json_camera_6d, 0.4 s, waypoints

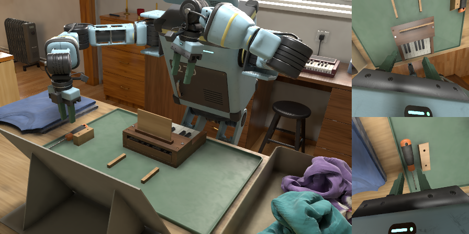R -393 3 1191, -2 87 49, 85 27 -45, 34. L 16 -136 1070, -19 88 44, -52 -47 71, 67. Base. Camera 649, 5 -89 -44
{"right": {"position": [-0.393, 0.003, 1.191], "rotation": [0.522, -0.406, 0.750, 0.853, 0.272, -0.446], "gripper": 0.034}, "left": {"position": [0.016, -0.136, 1.070], "rotation": [-0.830, 0.092, -0.549, -0.523, -0.469, 0.712], "gripper": 0.067}, "base": [0.000, 0.000, 0.000]}

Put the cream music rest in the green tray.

{"right": {"position": [-0.393, 0.007, 1.193], "rotation": [0.531, -0.402, 0.746, 0.847, 0.282, -0.451], "gripper": 0.032}, "left": {"position": [-0.028, -0.084, 1.076], "rotation": [-0.937, -0.321, -0.138, 0.049, -0.512, 0.857], "gripper": 0.035}, "base": [0.000, 0.000, 0.000]}
